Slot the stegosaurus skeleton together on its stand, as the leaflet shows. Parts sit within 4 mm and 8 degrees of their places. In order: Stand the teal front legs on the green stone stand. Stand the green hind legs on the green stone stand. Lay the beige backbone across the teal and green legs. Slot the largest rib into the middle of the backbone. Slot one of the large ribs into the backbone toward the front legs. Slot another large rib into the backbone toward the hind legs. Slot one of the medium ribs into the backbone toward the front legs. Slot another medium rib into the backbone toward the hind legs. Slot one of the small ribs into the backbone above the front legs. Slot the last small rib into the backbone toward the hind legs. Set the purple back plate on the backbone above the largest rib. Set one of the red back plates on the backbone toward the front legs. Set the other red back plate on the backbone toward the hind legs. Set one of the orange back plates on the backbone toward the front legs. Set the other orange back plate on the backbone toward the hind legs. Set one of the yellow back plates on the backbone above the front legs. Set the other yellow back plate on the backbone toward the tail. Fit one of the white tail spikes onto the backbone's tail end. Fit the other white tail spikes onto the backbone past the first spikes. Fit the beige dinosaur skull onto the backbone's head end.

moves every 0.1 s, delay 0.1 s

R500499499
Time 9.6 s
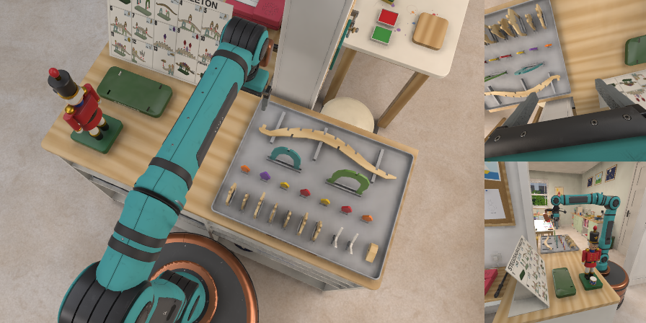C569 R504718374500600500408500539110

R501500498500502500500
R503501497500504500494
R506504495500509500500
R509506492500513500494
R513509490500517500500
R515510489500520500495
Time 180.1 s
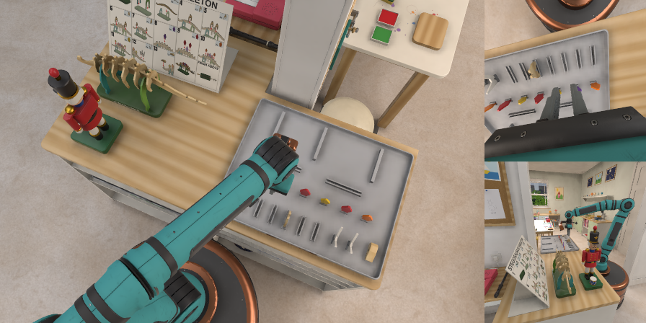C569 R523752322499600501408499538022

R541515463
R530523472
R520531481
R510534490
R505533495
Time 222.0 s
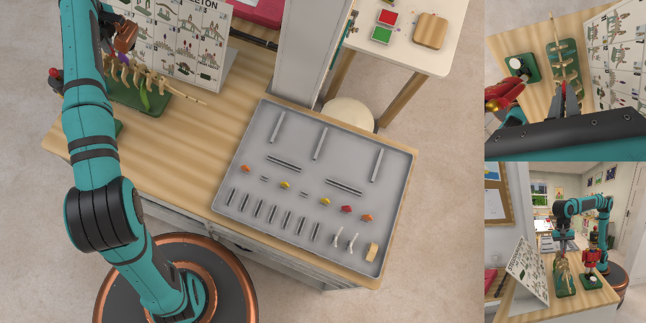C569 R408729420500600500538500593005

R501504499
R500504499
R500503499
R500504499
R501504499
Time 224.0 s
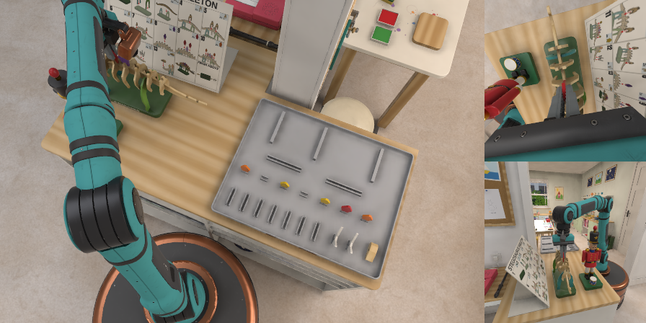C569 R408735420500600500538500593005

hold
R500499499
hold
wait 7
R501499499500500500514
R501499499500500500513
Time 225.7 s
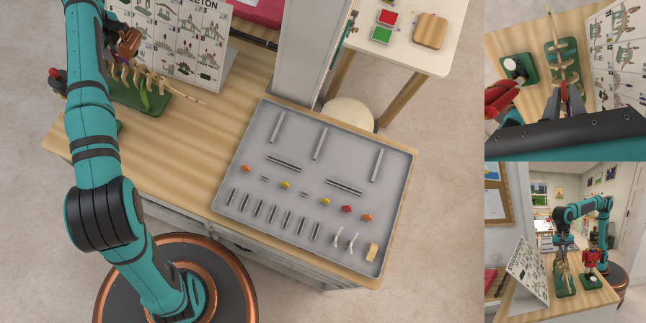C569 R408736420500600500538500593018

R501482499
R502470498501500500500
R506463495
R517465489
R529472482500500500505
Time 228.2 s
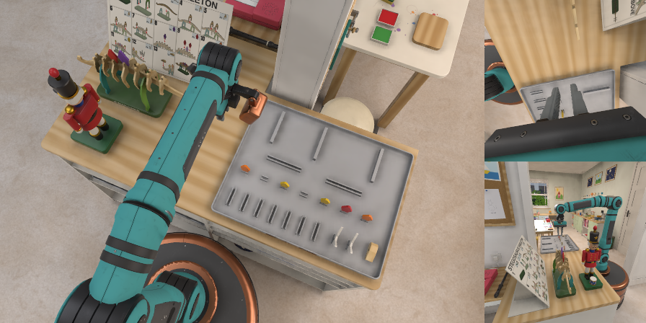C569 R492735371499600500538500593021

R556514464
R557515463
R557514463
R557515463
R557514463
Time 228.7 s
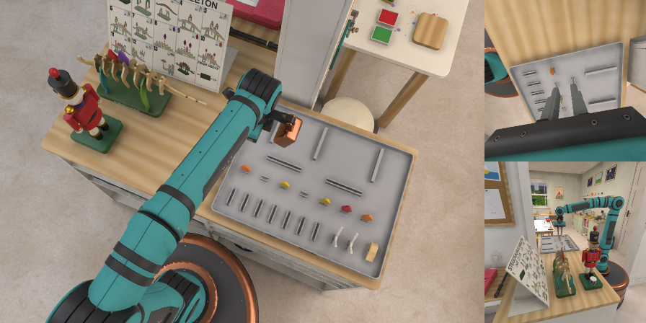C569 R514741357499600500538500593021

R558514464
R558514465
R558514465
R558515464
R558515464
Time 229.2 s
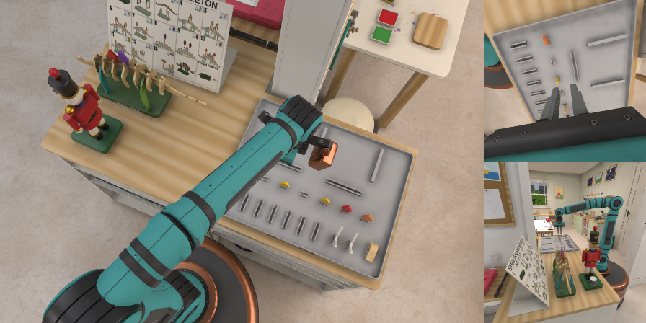C569 R536747344499600501538500593021

R558516464
R557515464
R556515464
R555514464500501499500
R556514464
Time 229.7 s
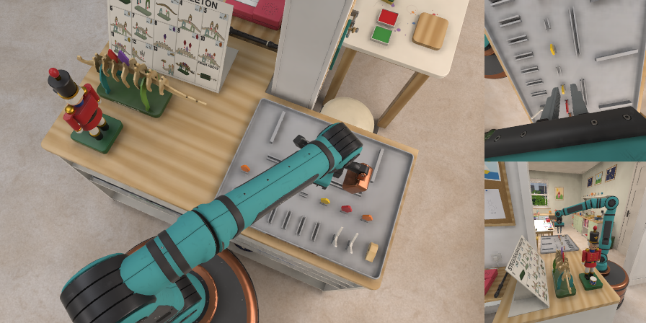C569 R558753331499600501538500593021

R555514465
R553516467
R547519470499500499500
R535526477
R522534485
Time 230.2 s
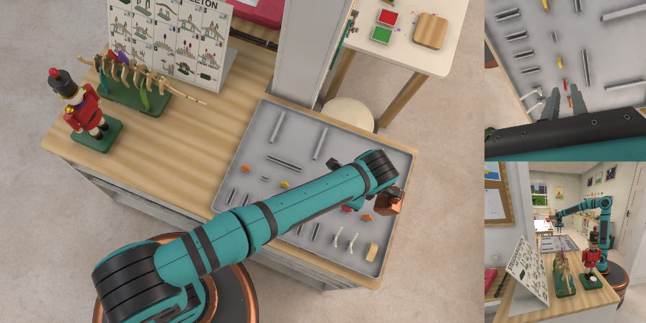C569 R578759318499600501539499592021

R510538492
R504537496
R501532498
R500525499
R499519499
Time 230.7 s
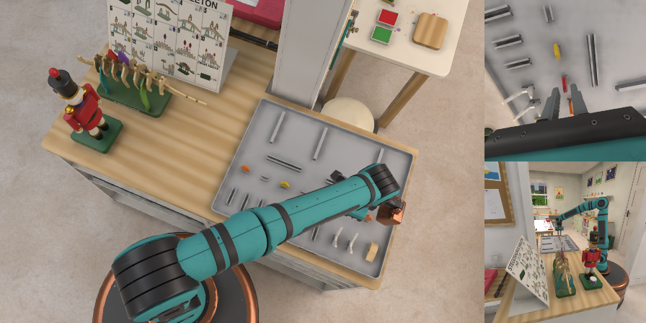C569 R583773315500600500539500592021

R499514500
hold
hold
hold
hold
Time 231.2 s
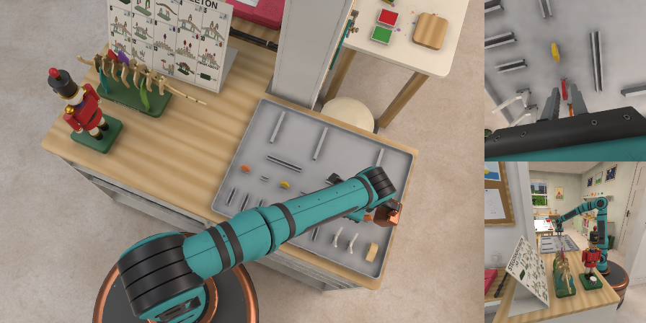C569 R583778315500600500539500592021

hold
hold
R498499500
R497499501
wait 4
R499499499500500500479
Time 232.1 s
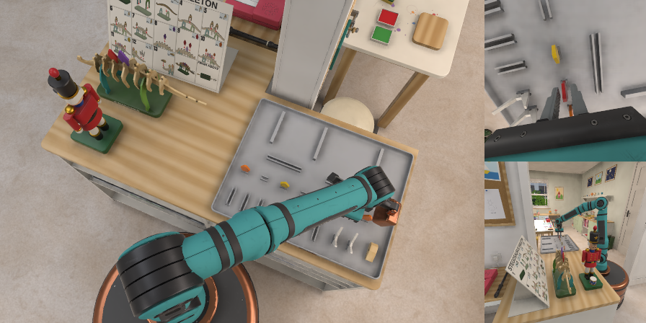C569 R582778316500600500539500592021

hold
hold
hold
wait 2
R499491500
R498482499
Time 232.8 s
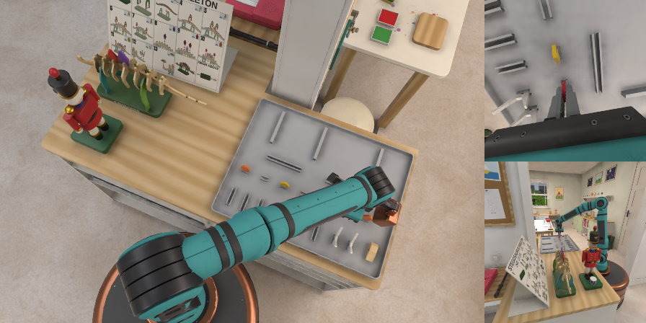C569 R582778316500600500539500592005

R498468500
R496459501
R490455505
R481456511
R468463519
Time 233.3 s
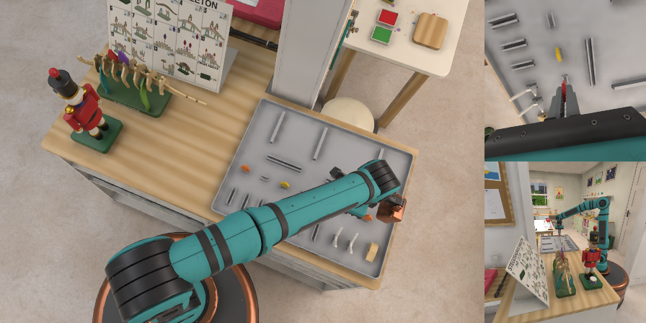C569 R581766316500600500539500592005

R457472526
R448478532
R445481534
R443481534
R444482534
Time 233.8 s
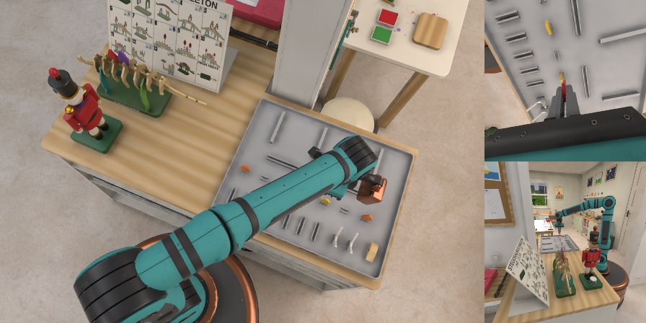C569 R564756327501600500539500592005

R444483534
R444484534
R443484534
R443484535
R443484535
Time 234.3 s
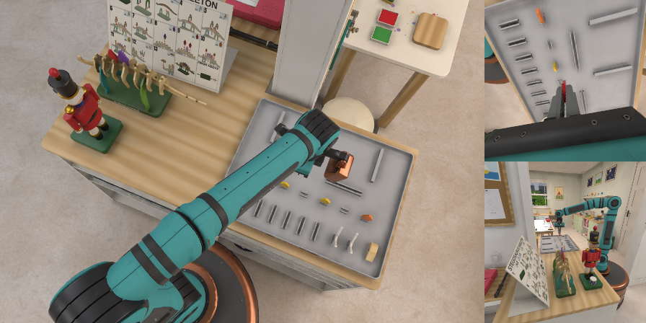C569 R543750340501600500539500592005

R443485536
R443485535
R442484535501499501500
R441483533
R441483533
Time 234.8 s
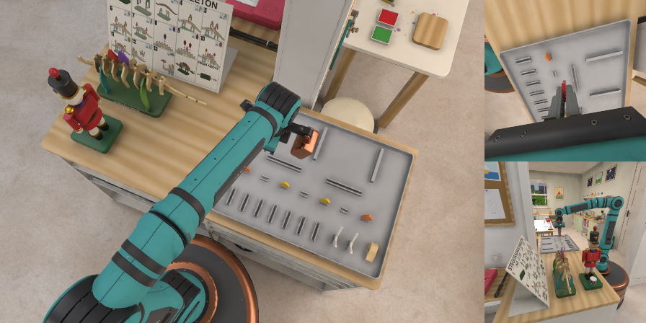C569 R521744354501600500538500592005

R442484533
R443484534
R443484534
R443484534
R444483535
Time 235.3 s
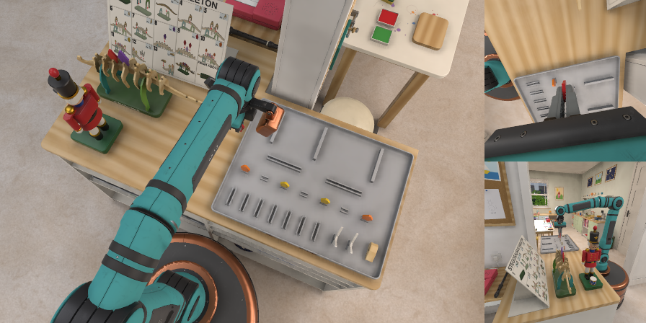C569 R499738366501600500538500593005

R445482535
R445482535
R444482535
R443484535
R442484535
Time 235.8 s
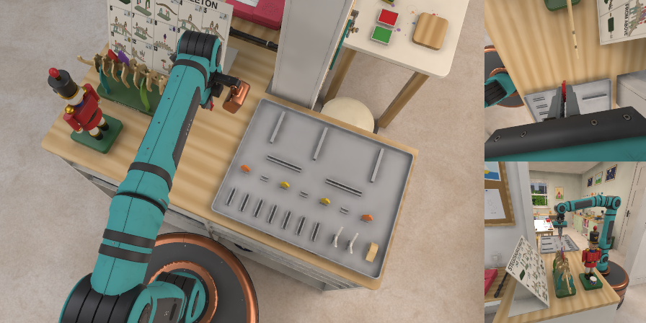C569 R478732380501600500538500593005

R442485535
R442486535
R442489536
R442492536
R442494537
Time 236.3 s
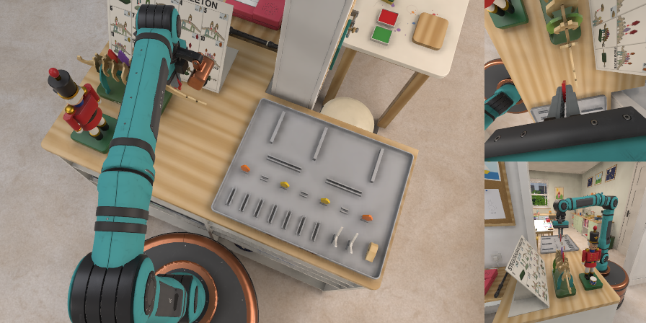C569 R456727393501600500538500593005

R443495538
R445495538
R447495536
R453496531
R461499525
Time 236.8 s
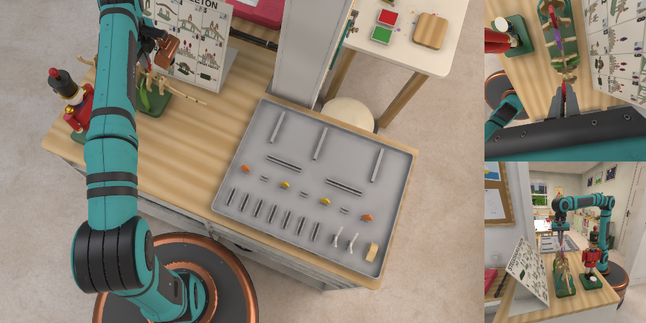C569 R434725407501600500538500593005

R474505516
R486510509
R495510503
hold
hold
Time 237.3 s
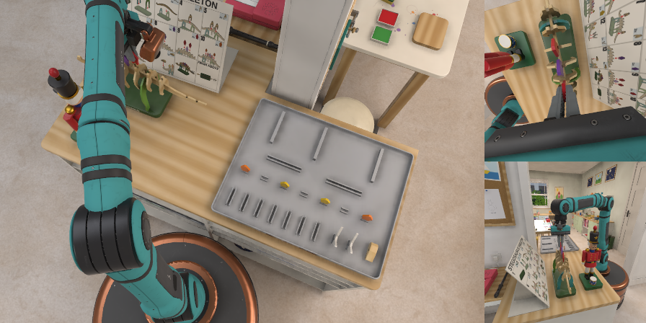C569 R426728413500600500538500593005

R500499499
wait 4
R502498498
hold
hold
hold
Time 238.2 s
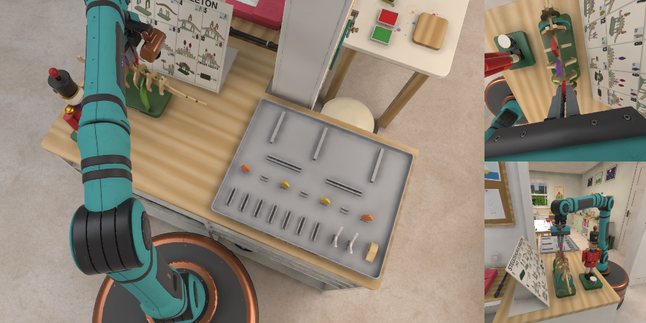C569 R426728413500600500538500593005

hold
R500499498
R500500498
R500501498
R500503498
R500504498
R501504498
R501504498
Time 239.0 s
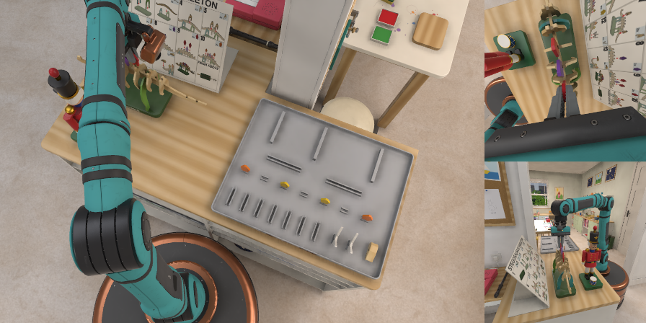C569 R426729413500600500538500593005

R501504499
R500504499
R500504499
R500504499
R500504499
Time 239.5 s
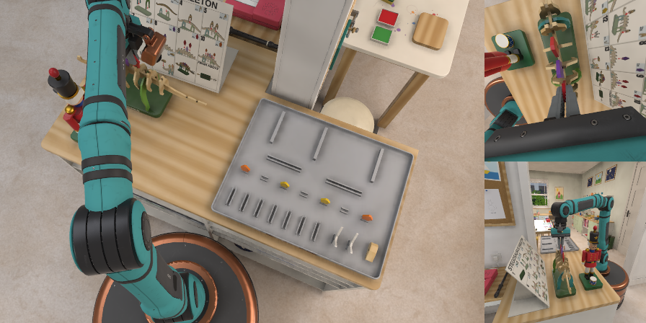C569 R426731413500600500538500593005

R500504499
R500504499
R500504499
R501503498
R501502498
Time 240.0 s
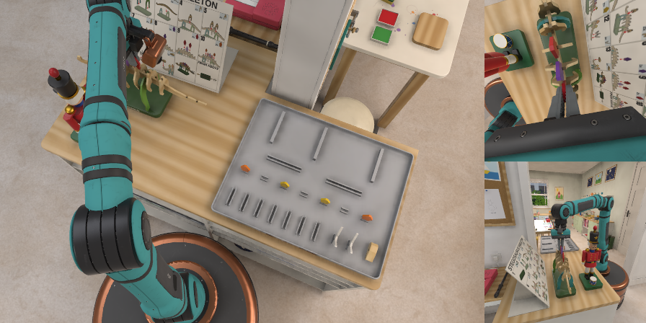C569 R426733413500600500538500593005

R501501499
R500501499
hold
R500501499
hold
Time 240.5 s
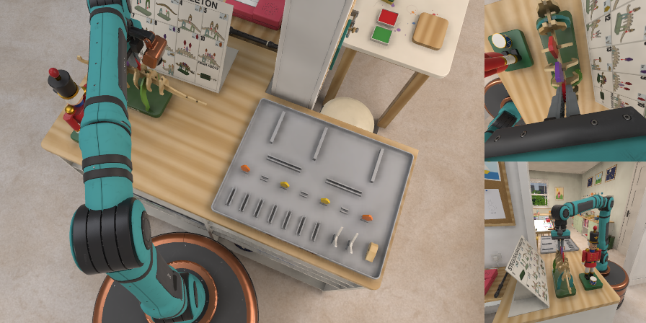C569 R426734413500600500538500593005

R501501499
hold
hold
R500499499
hold
hold
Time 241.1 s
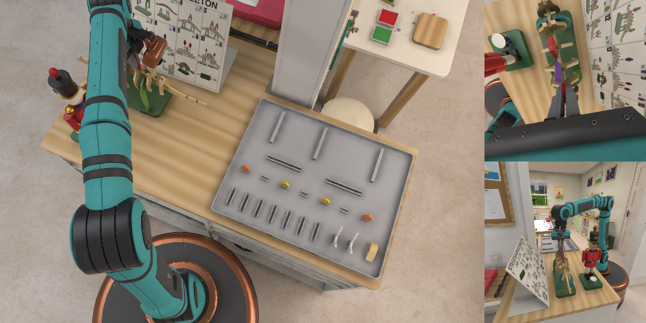C569 R426734413500600500538500593005

hold
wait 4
R501499499500500500514
R501499498500500500513
R501499498
hold
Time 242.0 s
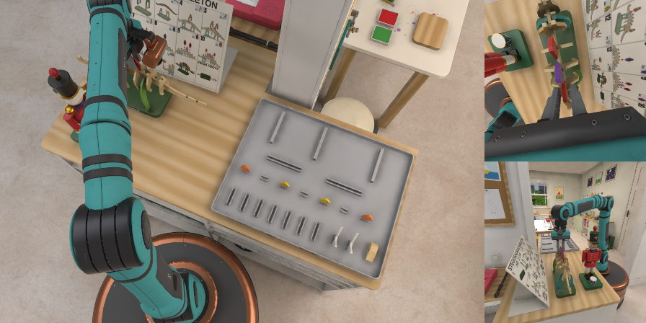C569 R426735413500600500538500593018

hold
R500499499
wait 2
R500492499
R501484498
R504474496
R509470492500500500505
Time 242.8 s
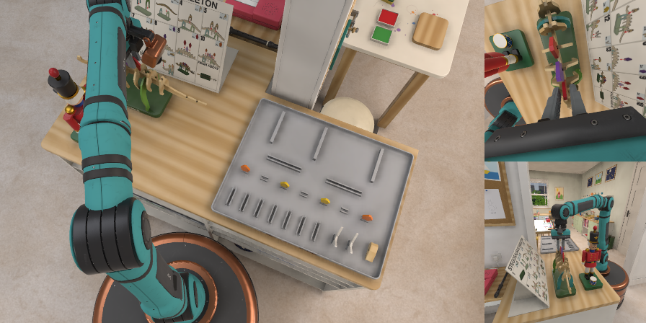C569 R426732413500600500538500593018

R521476484
R534485475
R545495467
R550499463
R551506461
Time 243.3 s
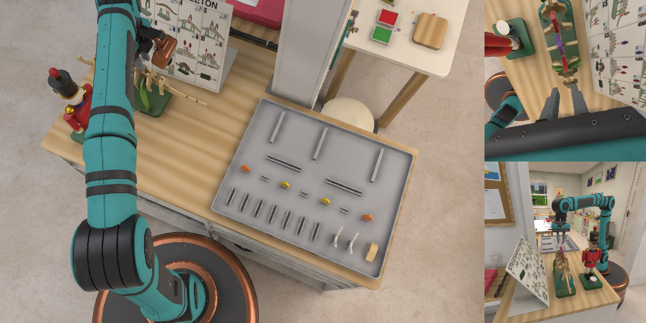C569 R436726405500600500538500593023

R549511461500500500503
R548517460
R546521459500500499495
R546523459
R545524459
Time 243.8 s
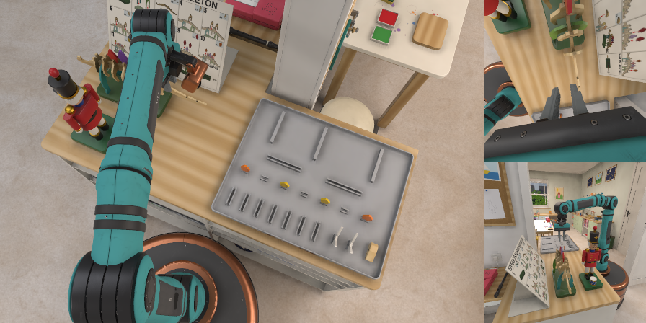C569 R455732391499600500538500593022

R546524459
R546524459
R546524459
R546524459
R545524459
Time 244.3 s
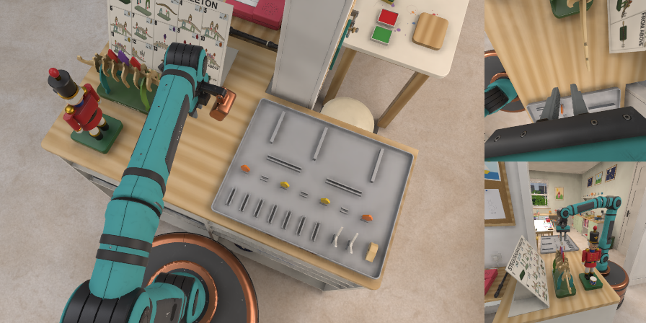C569 R473741376500600500538500593022

R545524459
R545524460
R545524461
R545524461499501499500
R544524461
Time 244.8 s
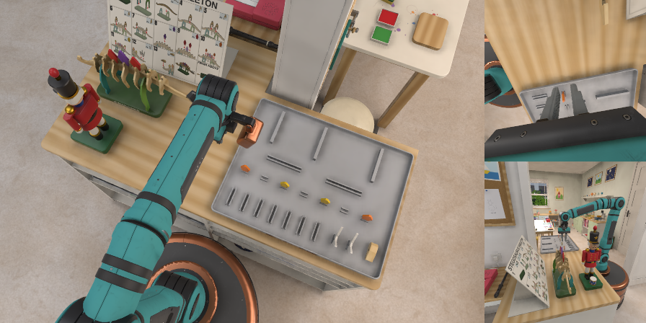C569 R490751361500600500538500593022

R542525463
R537526467
R527532476
R517537485
R509539493
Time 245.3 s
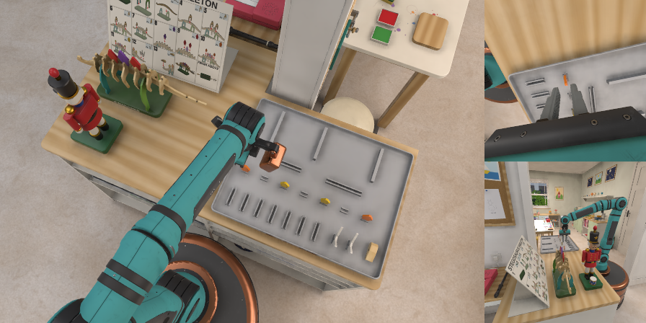C569 R505762348500600500539500592022

R504537496
R501532498
R499527499
R499520499
R500514500
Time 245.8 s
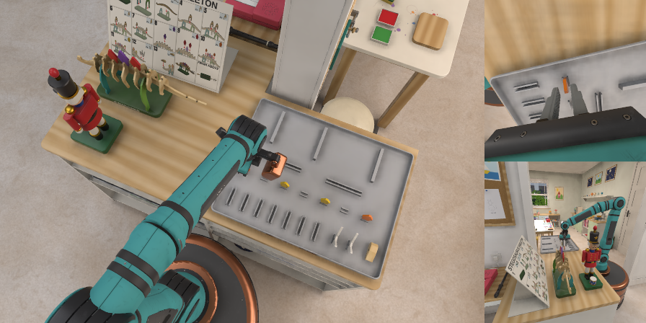C569 R506775347500600499539500592022

hold
R500503500
hold
hold
hold
hold
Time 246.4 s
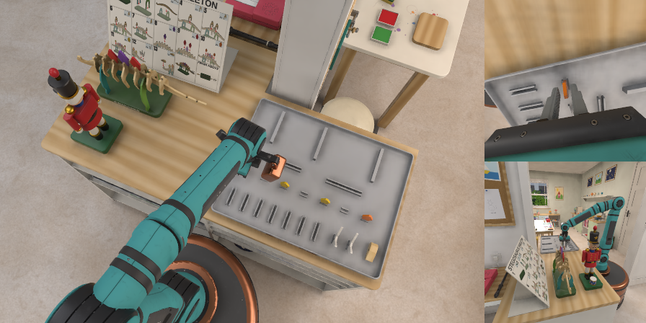C569 R506778347500600499539500592022

hold
hold
R499499500
hold
hold
R499499499501500500479
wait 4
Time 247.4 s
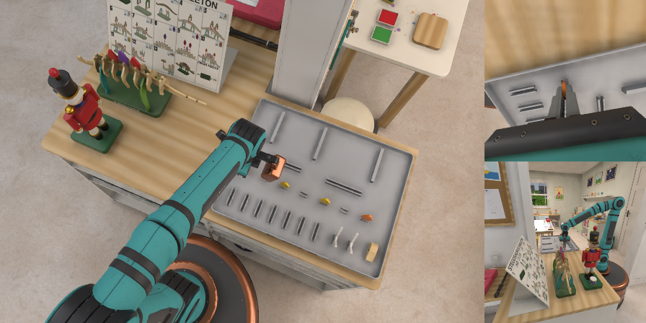C569 R506778348500600500539499592005

hold
R500492499
R500483499
R499470499
R496461501
R488456509
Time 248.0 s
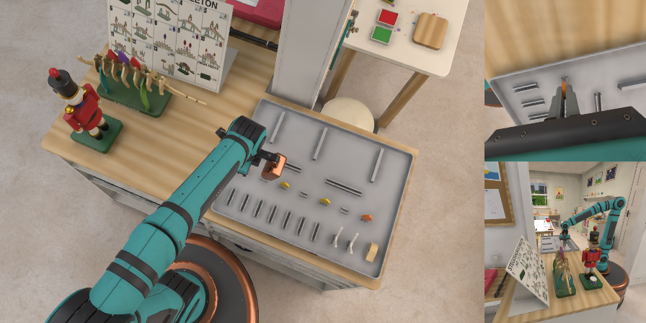C569 R506773347500600500539500592005

R480455518
R472456526
R466457530
R463459533
R462459534
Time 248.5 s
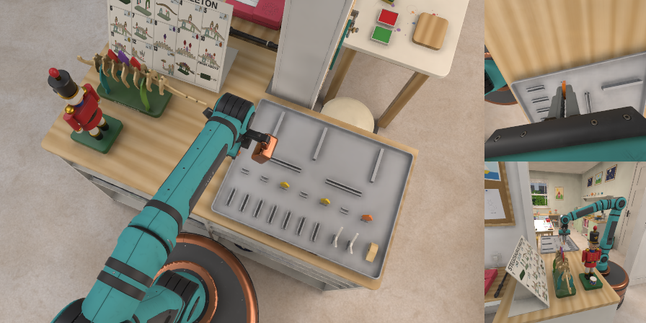C569 R497757355501600500539500592005

R463460535500499501500
R463459535
R462460535
R461460534
R461460534
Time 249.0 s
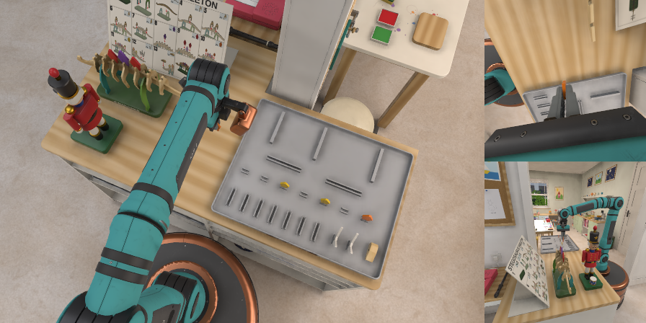C569 R483741369501600500538500593005

R462460534
R463459535
R463459535
R462461535
R461464534
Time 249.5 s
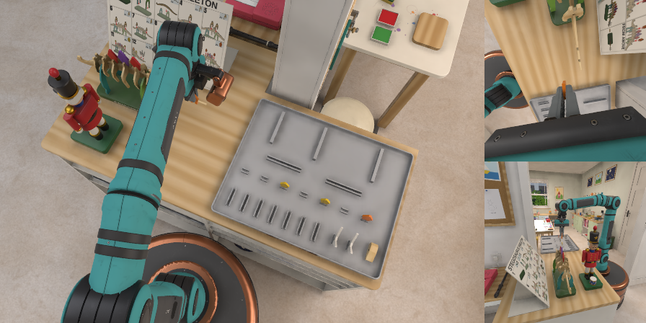C569 R469726382501600500538500593005

R458471533
R454478532
R449485531
R445490530
R444493530
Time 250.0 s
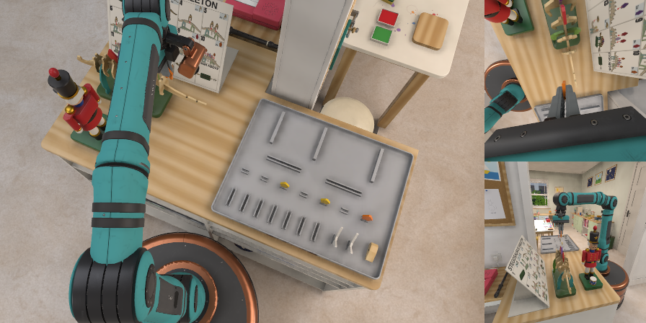C569 R451716395501600500538500593005

R443495530
R443496531
R443497531
R443497531
R443498530
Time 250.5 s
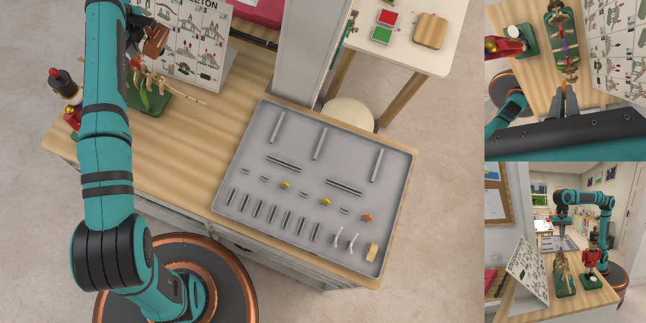C569 R429715407501600500538500593005

R443497530
R443497530
R445500528
R451506525
R463518518
